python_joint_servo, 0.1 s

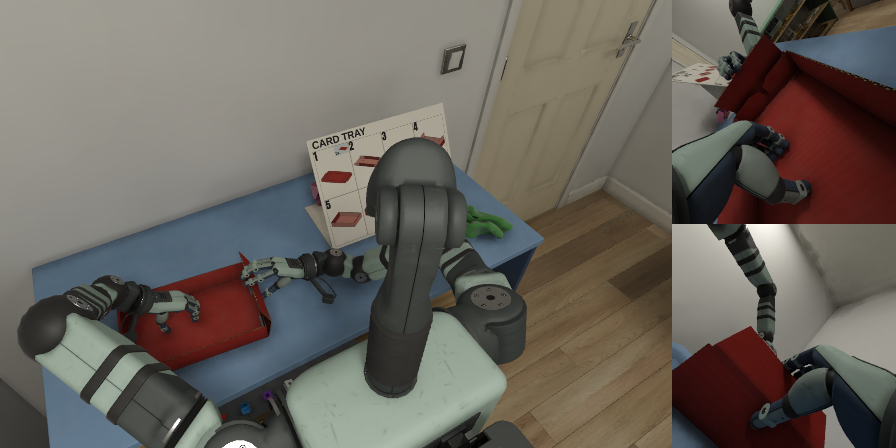R joints 70 30 64 81 -45 -35 -96, 482 53 76, 9 91 -41, 4 41 91, 67, tips 13 1 106, 17 78 107, 3 83 105, -10 80 103. L joints 117 32 12 82 -15 -45 -99, 519 233 14, 1 -2 -100, -4 100 -2, 48, tips 12 -9 104, 17 -69 105, 3 -70 105, -11 -70 102. Torso joints 743. Base. Camera -152 192 911, 62 -34 -71, -48 -88 0
right.servo_j([1.222, 0.524, 1.120, 1.419, -0.786, -0.602, -1.678])
right.gripper.move(0.067)
right.move_thumb(0.013, 0.001, 0.106)
right.move_index(0.017, 0.078, 0.107)
right.move_middle(0.003, 0.083, 0.105)
right.move_ring(-0.010, 0.080, 0.103)
left.servo_j([2.044, 0.557, 0.215, 1.424, -0.268, -0.791, -1.723])
left.gripper.move(0.048)
left.move_thumb(0.012, -0.009, 0.104)
left.move_index(0.017, -0.069, 0.105)
left.move_middle(0.003, -0.070, 0.105)
left.move_ring(-0.011, -0.070, 0.102)
torso.move(0.743)
base.move(0.000, 0.000, 0.000)

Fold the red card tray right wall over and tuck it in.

right.servo_j([1.224, 0.521, 1.118, 1.412, -0.784, -0.603, -1.679])
right.move_index(0.017, 0.081, 0.106)
left.servo_j([2.010, 0.568, 0.229, 1.404, -0.283, -0.799, -1.727])
left.gripper.move(0.033)
left.move_thumb(0.009, -0.013, 0.104)
